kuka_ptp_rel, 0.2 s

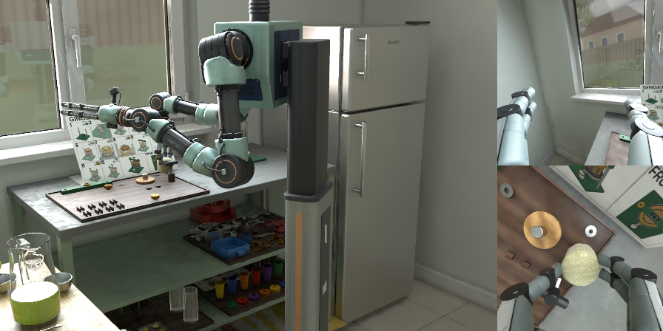R joints 32 3 68 3 -100 79, 584 -262 88, 0 0 -100, 17 -99 0, 48, tips 0 -33 145, 12 32 146, -12 33 146. L joints -15 8 132 -4 -23 91, 549 251 373, 100 -2 8, -1 -98 -18, 126, tips 0 75 145, 12 -74 147, -12 -74 147. Torso joints 852. Base. Camera -609 1650 650, 38 -89 -26, -92 -39 -1

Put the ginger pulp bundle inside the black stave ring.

R: PTP_REL {A1 -2.00, A2 5.19, A3 7.64, A4 5.79, A5 -4.86, A6 0.46}
R: GRIP(33.6)
L: PTP_REL {A1 0.01, A2 -0.23, A3 0.03, A4 0.20, A5 -0.03, A6 -0.43}
